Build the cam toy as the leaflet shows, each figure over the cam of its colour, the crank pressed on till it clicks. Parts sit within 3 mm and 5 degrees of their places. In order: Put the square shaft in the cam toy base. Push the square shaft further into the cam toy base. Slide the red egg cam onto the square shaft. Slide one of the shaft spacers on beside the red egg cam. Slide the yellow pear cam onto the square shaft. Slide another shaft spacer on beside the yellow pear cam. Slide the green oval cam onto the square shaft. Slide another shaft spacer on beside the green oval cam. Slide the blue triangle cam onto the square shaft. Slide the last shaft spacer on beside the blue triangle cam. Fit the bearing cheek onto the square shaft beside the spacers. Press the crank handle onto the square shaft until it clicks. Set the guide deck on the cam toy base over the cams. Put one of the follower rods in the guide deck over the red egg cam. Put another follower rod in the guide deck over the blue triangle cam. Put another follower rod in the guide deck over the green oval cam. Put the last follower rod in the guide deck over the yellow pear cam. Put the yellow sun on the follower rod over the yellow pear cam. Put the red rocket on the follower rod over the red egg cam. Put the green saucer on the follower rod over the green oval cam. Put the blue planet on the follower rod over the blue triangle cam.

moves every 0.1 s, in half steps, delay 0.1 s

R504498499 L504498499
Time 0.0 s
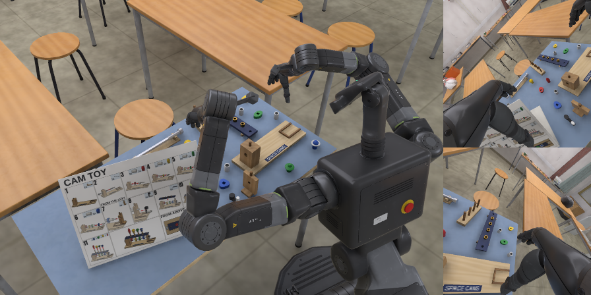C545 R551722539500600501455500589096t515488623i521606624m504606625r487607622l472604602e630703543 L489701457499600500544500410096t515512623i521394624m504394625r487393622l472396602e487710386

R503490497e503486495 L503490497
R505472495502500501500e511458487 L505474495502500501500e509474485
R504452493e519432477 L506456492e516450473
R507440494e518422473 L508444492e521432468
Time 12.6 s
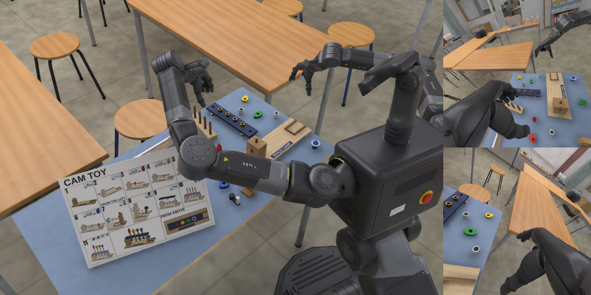C545 R580747581492600496452500588096t515488623i524605624m506606625r490540567l479539560e672704543 L485706510532594492476500403066t515494625i521413626m504413625r488412622l473413610e482688423

R503442497e495450487 L503440497e511488526
R502448500e493454487 L504446499e511482528
R502454501e493456487 L502452501e513478526
R502456500e493454487 L502456501e514476523
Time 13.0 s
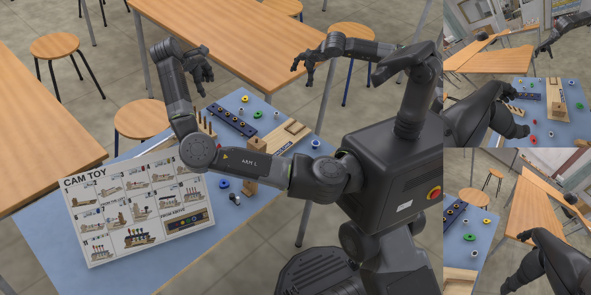C545 R579735580492600497452499588096t515488623i524605624m506606625r490540566l479539560e671694540 L485694509533594493476501403066t515494625i521413626m504413625r488412622l473413610e484686427

R502458500e493454489 L502458501e514476523
R502464500500500500500e493458489 L502464501498500500500e514480523
R502478500e494470491 L502478501e514490523
R502494500 L502492501e511508520
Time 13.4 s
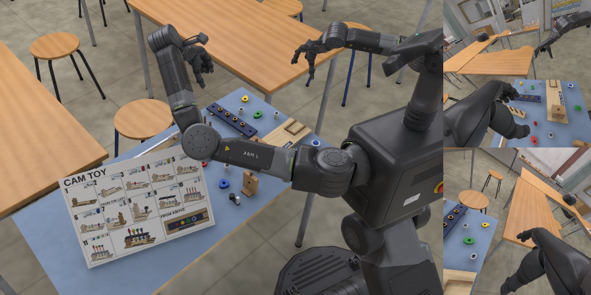C545 R579726581492600497452499588096t515488623i524605624m506606625r490540566l479539560e670684538 L485686509533594493476501403066t515494625i521413626m504413625r488412622l473413610e487681431

R502500501498500500500
hold
R502492500500500500500
hold
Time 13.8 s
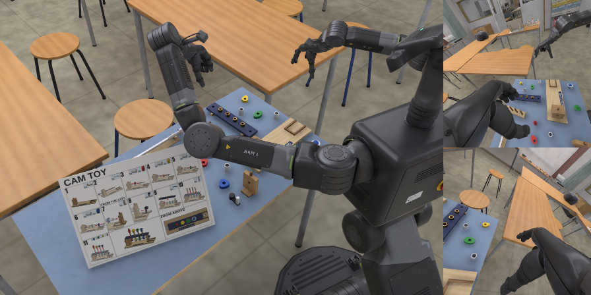C545 R579726581492600496452500588096t515488623i524605624m506606625r490540566l479539560e670683537 L485686510533594492476500403066t515494625i521413626m504413625r488412622l473413610e488682434

R503496497
B501504502
B502511506
B504521510
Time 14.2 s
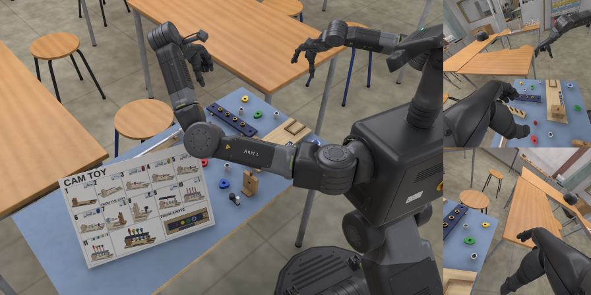C545 R579726581492600496452500588096t515488623i524605624m506606625r490540566l479539560e669683537 L485685509532594492477500403066t515494625i521413626m504413625r488412622l473413610e487682433

B506530515
B508538519
B509546523
B510552525
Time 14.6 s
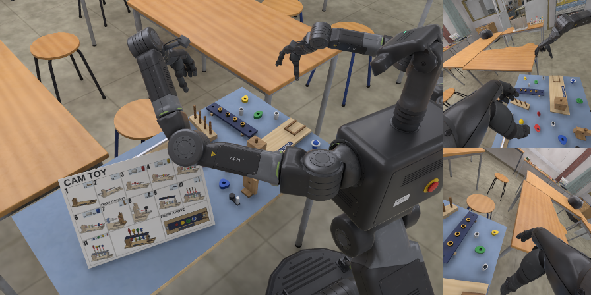C545 R560726576492600495448500585096t515488623i524605624m506606625r490540566l479539560e652683536 L469685500533594493481500402066t515494625i521413626m504413625r488412622l473413610e475682424

B511556527
B512558529
B512560530
B511561530
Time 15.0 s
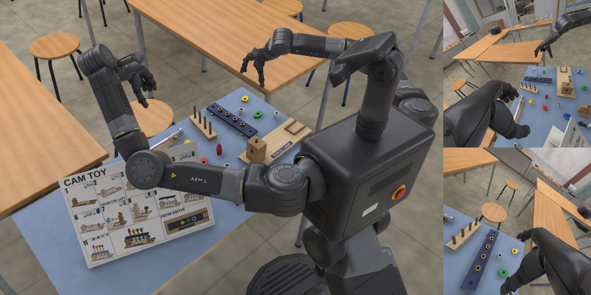C545 R524726564493600495441500581096t515488623i524605624m506606625r490540566l479539560e619683532 L439685481533594496489500401066t515494625i521413626m504413625r488412622l473413610e452682406

B511559530
B511555528
B510551525
B509546522
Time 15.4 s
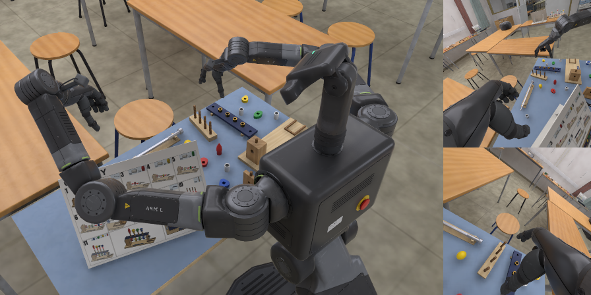C545 R485726547494600494434500575096t515488623i524605624m506606625r490540566l479539560e584683524 L409685457534594499498500400066t515494625i521413626m504413625r488412622l473413610e429682384

B508538519
B506529515
B504521511
B502511506
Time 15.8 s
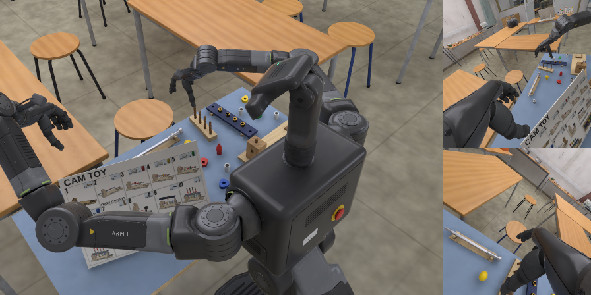C545 R461726534494600494430500571096t515488623i524605624m506606625r490540566l479539560e561683517 L390685440534594501504500400066t515494625i521413626m504413625r488412622l473413610e415682368

hold
hold
hold
hold
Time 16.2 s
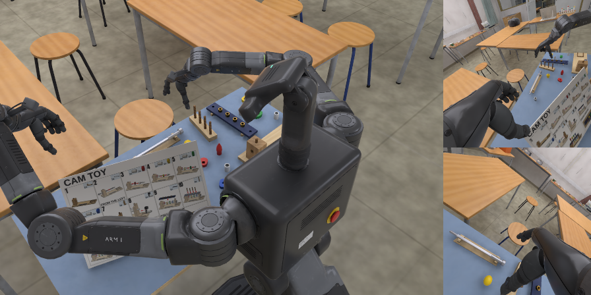C545 R459726532494600494429500570096t515488623i524605624m506606625r490540566l479539560e558683516 L388685437533594502505500400066t515494625i521413626m504413625r488412622l473413610e413682365

hold
hold
hold
hold
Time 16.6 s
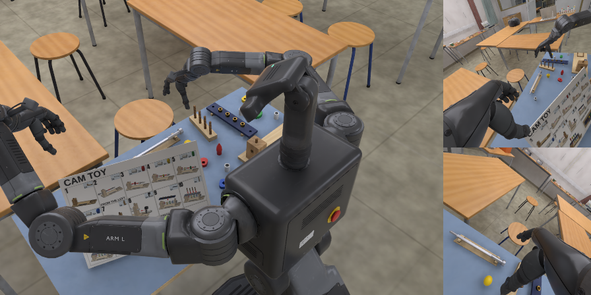C545 R458726532494600494429500570096t515488623i524605624m506606625r490540566l479539560e557683516 L388685437534594502505500400066t515494625i521413626m504413625r488412622l473413610e413682365

hold
hold
R484538494501500498500t500502501i500498501m500497500 L504542499
R465580490503500497500t500507501i500492501m500492500 L503586497
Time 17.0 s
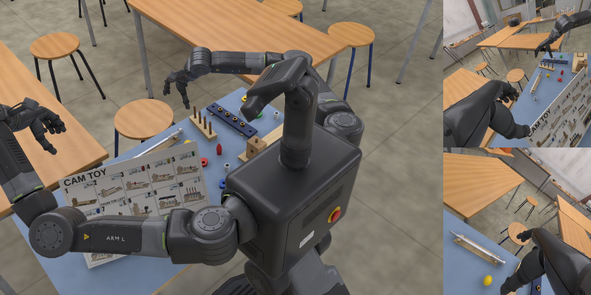C545 R458726532494600494429500570096t515488623i524605624m506606625r490540566l479539560e557683516 L388685437533594502505500400066t515494625i521413626m504413625r488412622l473413610e413682365

R454602489505502497500t500511501i500489501m500488500 L500608498
R452596489505502497500t500512501i500488500m500488500 L498596500
R454594489505502497500t500512500i500490500m500488500 L500560500
R456592488505502497500t500512500i500489500m500488500
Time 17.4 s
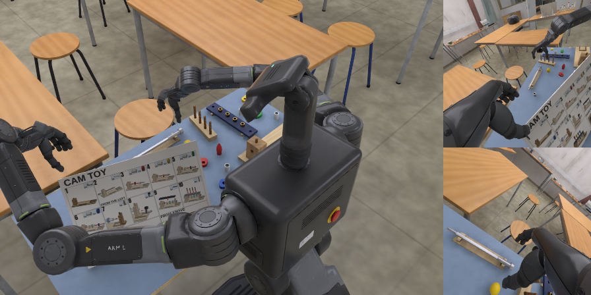C545 R449744530497600496430500571080t515499624i523593626m506594625r490540566l479539560e547691512 L388705437534594501505500400066t515494625i521413626m504413625r488412622l473413610e414693360

R460594487505500497500t500512500i500489500m500488500
R464590486505500497500t500512500i500489500m500488500
R477558491t500511500i500489500m500488500
Rt500509500i500490500m500493500
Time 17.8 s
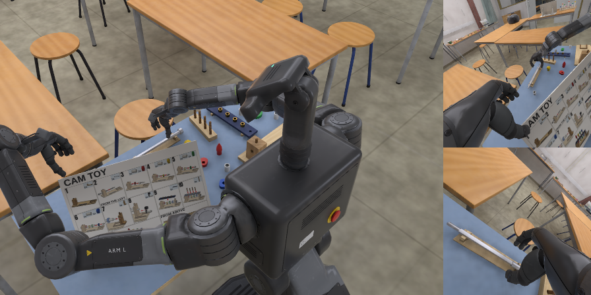C545 R440764528500600499430501571051t515514625i523579626m506579625r490540566l479539560e535700504 L387707437533594502505500400066t515494625i521413626m504413625r488412622l473413610e414694359

R502498501t500504500i500494500m500495500
R504498501t500503500i500497500m500497500
Rt500500499i500498500m500499500
Rt501509498i500495499m500496499r500500498l500500499
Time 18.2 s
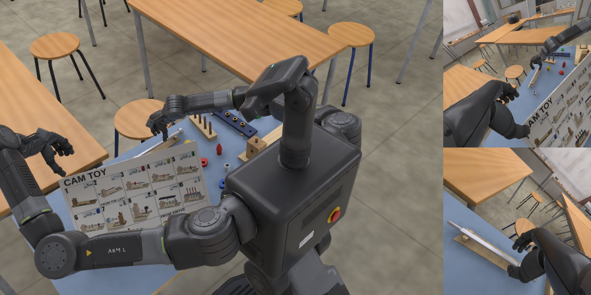C545 R439767528500600500430500571034t515521625i523570626m506571625r490540566l479539560e533701502 L388707437533594502505500400066t515494625i521413626m504413625r488412622l473413610e414694359

R502502500t500502500i500499500m500499500r499500500l500501500
R500522500t500506499i500497499m500497499r500500499l500500499 L504498499
R500542500502500501500t499498501i500502500m500501501r500500501l500500501
R500544500
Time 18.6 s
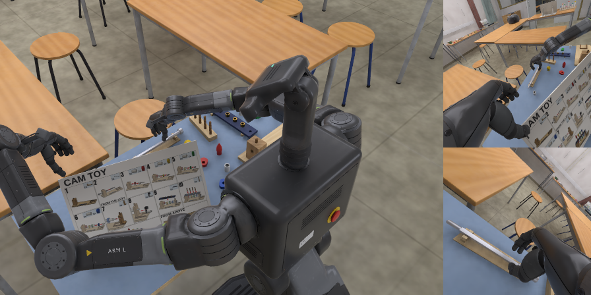C545 R439769528500600500430500571026t515526624i523567625m506568625r490540566l479539559e532702501 L388707437533594502505500400066t515494625i521413626m504413625r488412622l473413610e414694359

R498532500t500497501
R500518500
hold
hold
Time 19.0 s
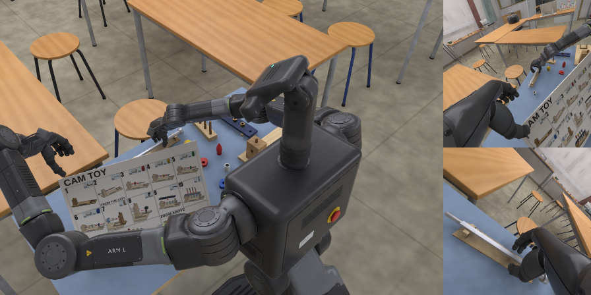C545 R438777528500600501430499571029t515524624i523569625m506569626r490540566l478539560e530706498 L388708437533594502505500400066t515494625i521413626m504413625r488412622l473413610e414694359

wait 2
Rt500504500i500498500m500496500
R504496499t500509500i500492500m500491500
Rt500512500i500489500m500489500
Rt500505499i500498500m500497499r500500499l500500499
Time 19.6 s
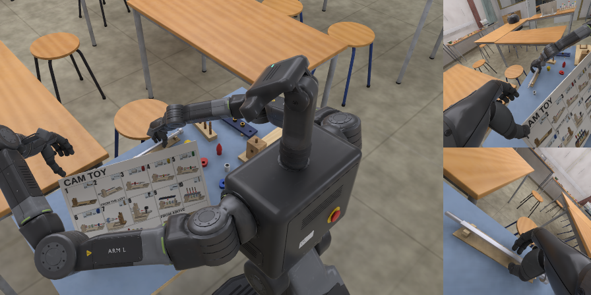C545 R438777528500600501430499571022t515528625i524566625m506565626r490540566l478539560e530706499 L388708437533594502505500400066t515494625i521413626m504413625r488412622l473413610e414694359

R504498499t502518494i499492497m500491496r500500497l500500498
R504496499t500503500i500497500m500497500r499500500l501500500
R504488499t501512496i499493498m500493497r500500499l501500499
R504474499t503526488i498487495m499486493r500501498l501501498
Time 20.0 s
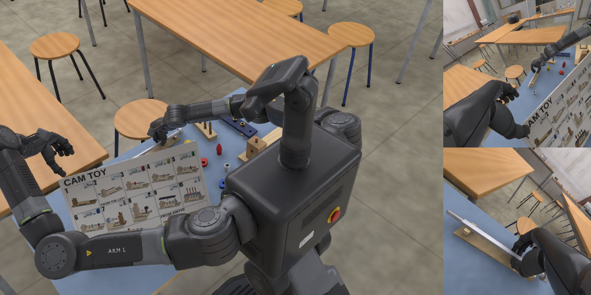C545 R438777528500600501430499571006t516537623i523559625m506559625r490540565l479539559e531706499 L388708437533594502505500400066t515494625i521413626m504413625r488412622l473413610e414694359

R502452500t505535481i497483493m499483490r500500497l501500497
R502436500t504530484i497485494m499485492r500500497l501500497
R502452500t503529485m499484492r500500497
Rt502526487i498486494m498486493l500500498
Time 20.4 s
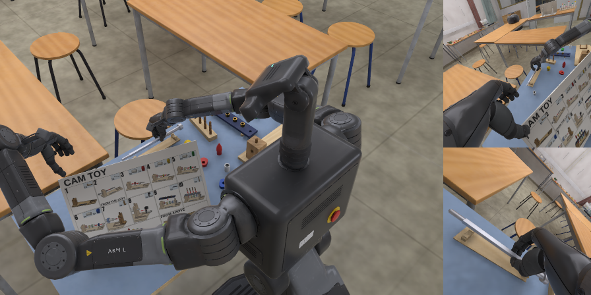C545 R439769528499600501430499571004t516539623i523558625m507557624r490540562l479539556e532702502 L388708437534594502505500400066t515494625i521413626m504413625r488412622l473413610e414694359

Rt501523489i499486495m498487494r500500497l500500498
Rt500521491i499489496m496488495l500500498
Rt500518492i498491496m498490495r500501497l500501498
R509494494500508500500t500515494i498492497m498491496l500501498
